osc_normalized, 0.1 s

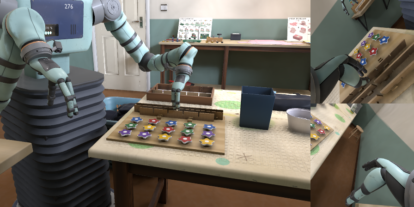R 420 -197 170, 0 0 -100, 100 0 0, 81, tips 13 -10 103, 18 89 104, 3 89 105. L 439 244 56, -1 1 -100, -41 91 1, 11, tips 13 -27 104, 18 -51 106, 3 -52 105. Base. Camera 936 -476 364, -61 73 -32, 77 64 0

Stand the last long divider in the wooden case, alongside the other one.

[0.000, 0.000, 0.000, 0.000, 0.000, 0.000, -1.00, 0.000, 0.000, 0.000, 0.000, 0.000, 0.000, 0.000, 0.000, 0.000, 0.001, -0.004, -0.002, 0.000, 0.000, 0.000, 0.72, 0.000, 0.000, 0.000, 0.000, 0.000, 0.000, 0.000, 0.000, 0.000, 0.000, 0.000, 0.000]
